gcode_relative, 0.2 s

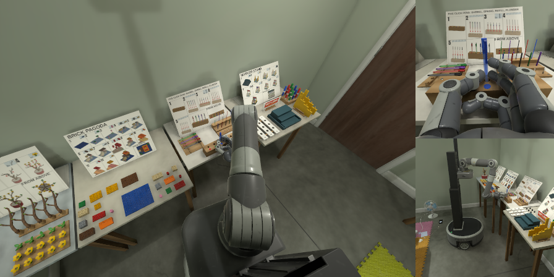R 596 -174 854, 98 18 -4, 17 -98 -10, 4, tips 0 -11 175, 30 14 178, 0 17 179, -30 -26 119. Base. Head -20 52. Camera 11 131 1715, 58 -21 -79, -34 -94 0

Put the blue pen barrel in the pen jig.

G91 G1 X0.1 Y-0.6 Z1.3 A0.0 B0.0 C0.0 S0.0
